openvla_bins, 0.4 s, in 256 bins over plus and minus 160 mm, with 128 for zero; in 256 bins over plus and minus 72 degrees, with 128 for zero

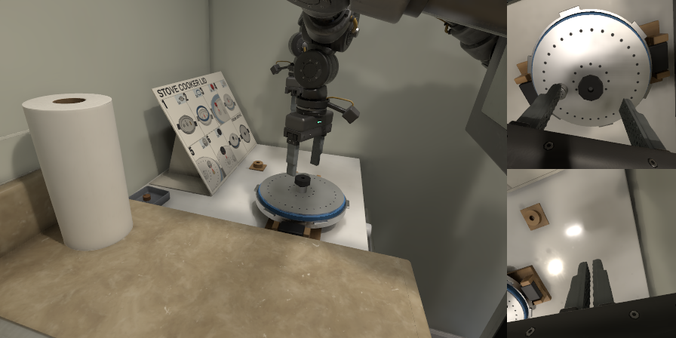R 134 -179 930, -4 90 43, 38 -38 84, 6. L 115 -10 650, -4 90 43, -72 27 -64, 78. Base. Camera 391, 4 -90 -43

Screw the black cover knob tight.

128 128 128 128 128 128 19 117 115 72 128 128 128 187 128 128 128
